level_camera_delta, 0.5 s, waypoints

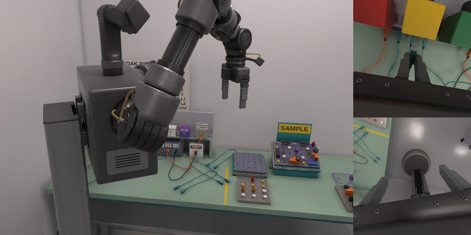R 197 325 1105, 0 100 0, 35 0 -94, 110. L -279 713 1789, 3 98 20, 99 0 -17, 12. Base. Camera 883, 0 33 94, 100 0 0

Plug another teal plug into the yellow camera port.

R500500500 L501500505500499500488 B500500500
